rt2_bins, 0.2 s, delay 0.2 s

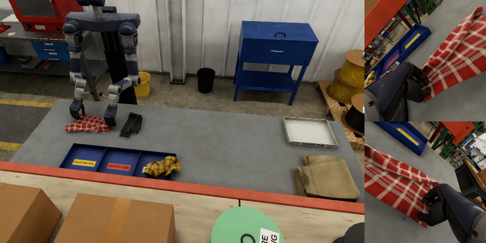R 517 -91 16, 3 0 -100, 98 -18 3, 26, tips 15 26 124, 21 66 126, 4 67 125, -13 66 122, -27 70 110. L 560 143 14, 2 0 -100, -98 17 -2, 8, tips 15 -35 123, 21 -58 124, 4 -59 124, -13 -58 121, -28 -60 109. Base. Camera 1684 790 1183, -71 -9 -70, -11 99 -2

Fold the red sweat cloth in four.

0 128 128 128 128 128 128 213 128 130 128 128 128 128 128 127 129 128 128 128 128 128 128 128 128 129 128 128 128 219 128 125 127 128 130 128 128 129 128 128 132 128 129 131 128 128 128 128
